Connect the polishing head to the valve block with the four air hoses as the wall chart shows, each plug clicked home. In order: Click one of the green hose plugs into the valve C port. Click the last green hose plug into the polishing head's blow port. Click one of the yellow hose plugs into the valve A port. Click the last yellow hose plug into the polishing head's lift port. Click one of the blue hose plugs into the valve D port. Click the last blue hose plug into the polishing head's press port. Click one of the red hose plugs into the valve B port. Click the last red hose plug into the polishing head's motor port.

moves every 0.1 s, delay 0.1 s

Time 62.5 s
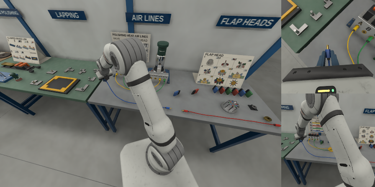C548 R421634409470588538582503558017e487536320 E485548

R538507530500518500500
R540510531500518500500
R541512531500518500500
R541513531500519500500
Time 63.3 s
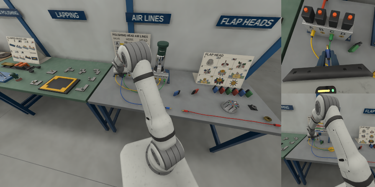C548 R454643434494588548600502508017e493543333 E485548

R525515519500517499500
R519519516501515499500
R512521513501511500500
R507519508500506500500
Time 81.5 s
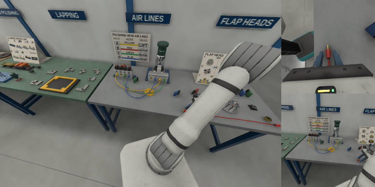C548 R587665348453588506517502599033e572536310 E485548

hold
R500501500
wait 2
R500500500500500500468
hold
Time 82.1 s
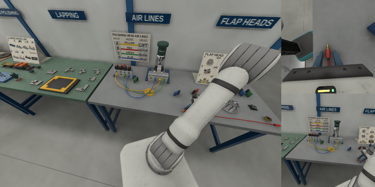C548 R587666348453588506517502598033e574537311 E485548

hold
hold
hold
hold
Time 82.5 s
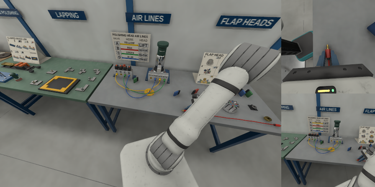C548 R587666348453588506517502598017e574537311 E485548

R500499500
R496491500500501500500
R491481501500503500500
R478473503500507500500
R467471507500511500500
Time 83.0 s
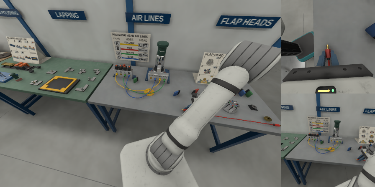C548 R585663348453588507519502598017e571535309 E485548

R458474512500514500500
R454478516500515500500
R453483520501515501500
R453486524501515501500
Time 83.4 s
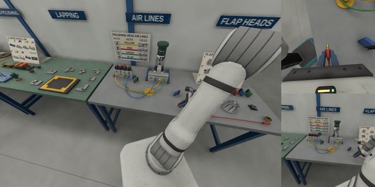C548 R569652353456589515537502593017e555525303 E485548

R454489526500515501500
R455490528500515500500
R456491529501514500500
R456492529501514501500
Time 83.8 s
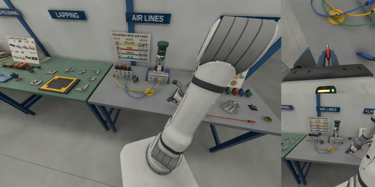C548 R549647364460588525557502582017e542521300 E485548

R456493529500514501500
R456494530500514500500
R456494531501514500500
R456494532501514500500
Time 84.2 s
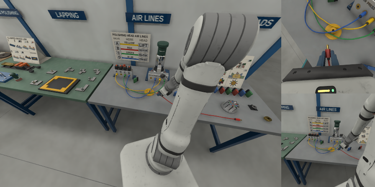C548 R530644376466588532573502569017e533519300 E485548

R456495532500514501500
R457496533500514501500
R457497533501515500500
R457498533501515500500
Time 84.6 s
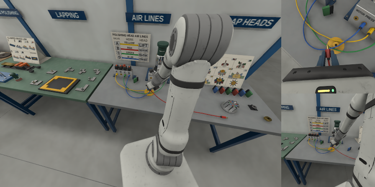C548 R512642390474588539585502552017e525520304 E485548

R460499531501513500500
R464500529500512500500
R467500527500512501500
R467501527501512501500
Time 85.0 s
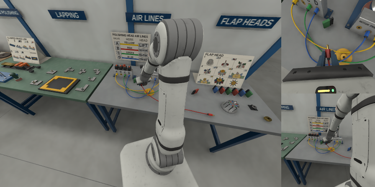C548 R495642403483588543594502534017e517524312 E485548

R468502528501513500500
R465502530500514500500
R462503532500515500500
R460504533500515500500
